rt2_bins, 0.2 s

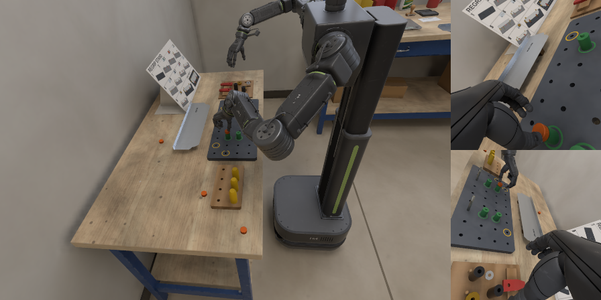R 421 -345 1036, 0 0 -100, 58 82 0, 81, tips 13 -10 103, 18 89 104, 3 90 105, -11 90 102, -24 88 86. L 460 91 927, 0 0 -100, -86 50 0, 30, tips 13 -18 105, 20 -60 105, 5 -61 106, -9 -34 55, -18 -33 49. Base. Camera 284 941 1593, 16 -72 -68, -99 -11 -11

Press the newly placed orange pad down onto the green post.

0 128 128 128 128 128 128 0 128 128 128 128 128 128 128 128 128 128 128 128 128 128 128 131 126 122 128 128 128 160 128 128 128 128 128 128 128 128 128 128 128 128 128 128 128 128 128 128
